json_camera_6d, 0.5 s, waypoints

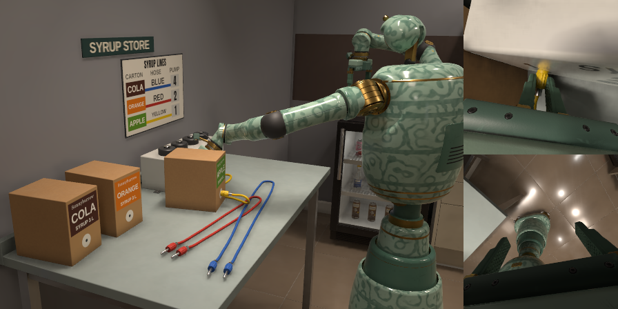R 576 -309 2030, -1 96 28, 81 -16 57, 110. L -152 86 1687, -62 79 -2, 34 29 89, 16. Base. Camera 1460, 1 -96 -28
{"right": {"position": [0.576, -0.309, 2.030], "rotation": [-0.590, -0.226, 0.775, 0.807, -0.156, 0.569], "gripper": 0.110}, "left": {"position": [-0.152, 0.086, 1.687], "rotation": [-0.711, -0.544, 0.446, 0.338, 0.292, 0.895], "gripper": 0.016}, "base": [0.000, 0.000, 0.000]}

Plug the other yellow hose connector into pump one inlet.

{"right": {"position": [0.576, -0.309, 2.030], "rotation": [-0.590, -0.226, 0.775, 0.807, -0.157, 0.569], "gripper": 0.110}, "left": {"position": [-0.154, 0.087, 1.687], "rotation": [-0.711, -0.544, 0.446, 0.339, 0.292, 0.895], "gripper": 0.031}, "base": [0.000, 0.000, 0.000]}
